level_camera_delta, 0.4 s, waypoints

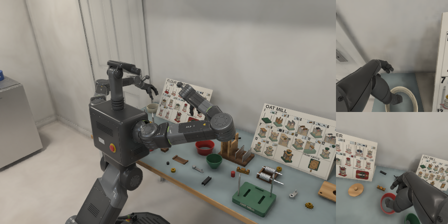R 116 729 1392, -17 94 29, 86 0 50, 18, tips 15 24 124, 15 70 126, 6 43 74, -10 40 66, -21 39 59. L -161 881 2011, 44 89 -16, -34 0 -94, 76, tips 15 -1 124, 24 -91 125, 6 -92 125, -10 -40 66, -21 -39 60. Base. Camera 991, -3 46 89, 100 6 0

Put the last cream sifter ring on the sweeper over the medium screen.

R500500500500500500501i500499499m500500500r500500499l500500500 L499526499500499500464t500481500i500520500m500520500r500500500l500500500 B500500500
